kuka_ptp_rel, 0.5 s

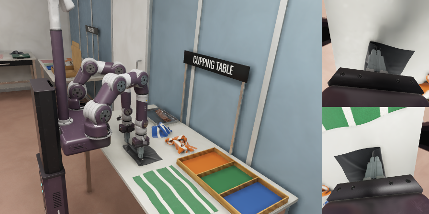R joints -19 40 37 102 -1 1 -68, 348 -91 60, 0 0 -100, -100 4 0, 1. L joints -13 30 55 90 2 5 -76, 352 120 59, 0 0 -100, 100 5 0, 1. Torso joints 809. Base. Camera -264 -1235 885, 51 78 -36, 85 -52 6

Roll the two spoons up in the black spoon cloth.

R: PTP_REL {A1 1.50, A2 6.08, A3 -2.28, A4 -7.25, A5 -0.67, A6 3.33, A7 -2.54}
R: GRIP(0.0)
L: PTP_REL {A1 0.67, A2 6.94, A3 -2.63, A4 -7.40, A5 -3.92, A6 3.17, A7 1.26}
L: GRIP(0.0)
